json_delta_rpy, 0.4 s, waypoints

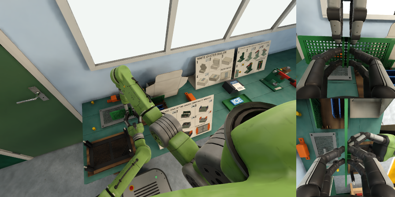R 509 -51 1053, -7 -1 -100, -100 1 7, 0, tips 18 -6 147, 18 9 146, -18 8 146, -18 -7 146. L 488 -51 1007, 100 -1 -5, -1 -100 0, 16, tips 19 16 146, 18 -16 147, -18 -16 146, -18 16 146. Base. Head -20 53. Camera 102 -25 1675, 56 -20 -80, -34 -94 0

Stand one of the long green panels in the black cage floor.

{"right": {"position": {"x": -0.3, "y": 0.2, "z": 0.1}, "thumb": {"thumb_x": 0.0, "thumb_y": 24.3, "thumb_z": -14.3}, "index": {"index_x": 0.0, "index_y": -33.4, "index_z": -22.5}, "middle": {"middle_x": 0.0, "middle_y": -33.0, "middle_z": -22.1}, "ring": {"ring_x": 0.0, "ring_y": 32.0, "ring_z": -21.0}}, "left": {"position": {"x": 0.1, "y": -0.2, "z": 0.1}, "grip": 0.29, "thumb": {"thumb_x": 0.0, "thumb_y": 12.0, "thumb_z": -0.1}, "index": {"index_x": 0.0, "index_y": -10.1, "index_z": 0.0}, "middle": {"middle_x": 0.0, "middle_y": -10.1, "middle_z": 0.1}, "ring": {"ring_x": 0.0, "ring_y": 8.9, "ring_z": 0.0}}, "base": {"forward": 0.2, "left": 0.1, "turn_left": 0.0}}
